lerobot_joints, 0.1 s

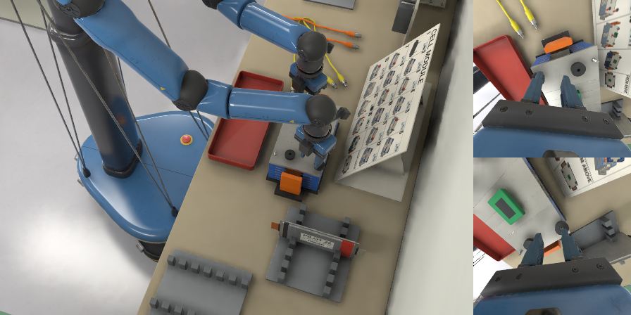R joints -5 30 70 0 -100 120, 609 -173 145, 0 0 -100, 91 -42 0, 37. L joints -25 26 76 0 -102 -96, 544 4 145, 0 0 -100, 86 -51 0, 37. Torso joints 802. Base. Camera 704 -1035 1677, -16 46 -87, 95 31 -2
{"right_j1.pos": -4.5, "right_j2.pos": 29.8, "right_j3.pos": 70.2, "right_j4.pos": 0.2, "right_j5.pos": -100.2, "right_j6.pos": 119.7, "right_grip.pos": 39, "left_j1.pos": -24.6, "left_j2.pos": 25.9, "left_j3.pos": 76.5, "left_j4.pos": -0.2, "left_j5.pos": -102.5, "left_j6.pos": -96.1, "left_grip.pos": 39, "t1.pos": 802.0, "forward.pos": 0.0, "left.pos": 0.0, "turn_left.pos": 0.0}

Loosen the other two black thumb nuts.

{"right_j1.pos": -4.5, "right_j2.pos": 31.9, "right_j3.pos": 66.8, "right_j4.pos": -0.1, "right_j5.pos": -98.6, "right_j6.pos": 144.1, "right_grip.pos": 39, "left_j1.pos": -24.9, "left_j2.pos": 24.2, "left_j3.pos": 79.2, "left_j4.pos": 0.0, "left_j5.pos": -103.6, "left_j6.pos": -121.6, "left_grip.pos": 39, "t1.pos": 802.0, "forward.pos": 0.1, "left.pos": 0.1, "turn_left.pos": 0.0}
